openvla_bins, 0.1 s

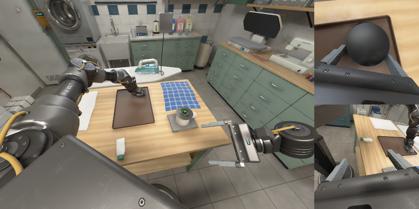R 182 137 370, -88 21 43, -6 -94 33, 110. L -164 -96 927, 12 22 97, 97 16 -16, 110. Base. Camera 622, 0 -69 -72

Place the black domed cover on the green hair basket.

128 128 128 128 128 128 255 128 128 128 128 128 128 241 128 128 128
